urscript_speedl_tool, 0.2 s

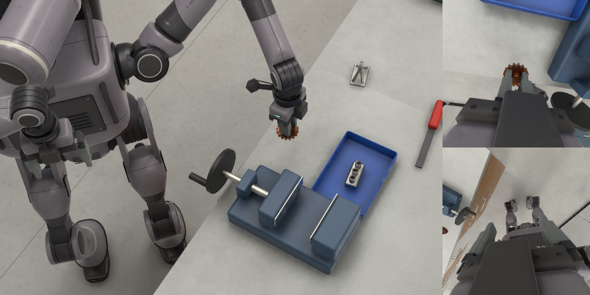R -428 1167 697, 0 100 0, -98 0 -21, 94. L 44 1413 926, 0 100 0, -54 0 -84, 20. Camera 1507, -7 85 52, 100 9 0

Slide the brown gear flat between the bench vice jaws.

speedl(in_tool([0.000, 0.000, 0.000, 0.00, 0.00, 0.00]), a=5) # right
rq_move(0) # right
speedl(in_tool([-0.006, 0.002, -0.106, 0.00, 0.00, 0.00]), a=5) # left
rq_move(255) # left
